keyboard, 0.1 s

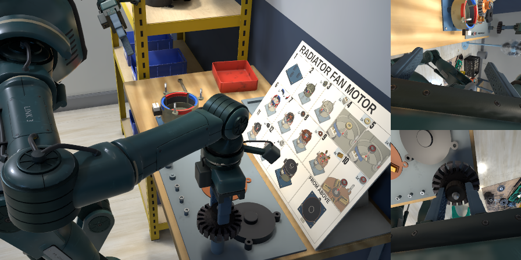R 50 591 583, 0 100 0, 27 0 -96, 33. L -202 532 1204, 40 59 -70, -5 -75 -66, 110. Base. Camera 711, 0 57 82, 100 -1 0

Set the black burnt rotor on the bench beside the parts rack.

R> d1 f1 x17
